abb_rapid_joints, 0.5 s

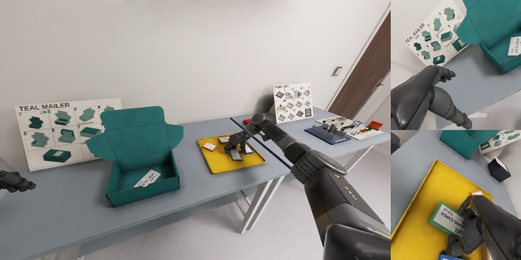R joints 72 52 -58 47 106 -86 -83, 548 -433 4, -1 -1 -100, 29 96 -1, 32, tips 15 14 110, 16 79 110, 6 43 69, -10 40 61, -21 39 55. L joints 56 60 -15 132 69 -111 47, 388 295 195, 0 0 -100, -100 0 0, 96, tips 15 12 123, 21 -106 124, 4 -106 125, -13 -107 122, -28 -104 102. Torso joints 255. Base. Head -20 29. Camera 115 -31 505, 79 -30 -54, -34 -94 3
T_ROB_R: MoveAbsJ [72.3,51.6,-57.9,46.5,106.2,-86.3,-83.0], vmax, fine, tool0;
T_ROB_R: g_MoveTo 31.9;
T_ROB_R: Set_thumb [15.3,14.2,110.1];
T_ROB_R: Set_index [15.8,78.9,110.1];
T_ROB_R: Set_middle [6.3,43.4,69.1];
T_ROB_R: Set_ring [-10.0,39.9,61.0];
T_ROB_R: Set_little [-20.6,39.5,55.1];
T_ROB_L: MoveAbsJ [56.3,60.1,-15.0,132.4,69.4,-110.5,46.6], vmax, fine, tool0;
T_ROB_L: g_MoveTo 96.0;
T_ROB_L: Set_thumb [15.0,12.0,123.1];
T_ROB_L: Set_index [21.1,-105.7,124.2];
T_ROB_L: Set_middle [4.0,-106.2,125.3];
T_ROB_L: Set_ring [-12.6,-106.9,121.5];
T_ROB_L: Set_little [-28.2,-104.4,102.2];
Set_torso [255.2];
Set_base [0.0,0.0,0.0];
Set_head [-19.9,28.7];

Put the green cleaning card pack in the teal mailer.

T_ROB_R: MoveAbsJ [75.6,52.5,-57.0,48.3,105.5,-89.6,-79.9], vmax, fine, tool0;
T_ROB_R: g_MoveTo 17.0;
T_ROB_R: Set_thumb [15.6,21.5,109.7];
T_ROB_R: Set_index [16.5,71.9,108.3];
T_ROB_R: Set_middle [6.4,43.9,64.2];
T_ROB_R: Set_ring [-9.9,40.4,57.8];
T_ROB_R: Set_little [-20.7,39.6,52.5];
Set_base [0.0,-0.1,0.0];
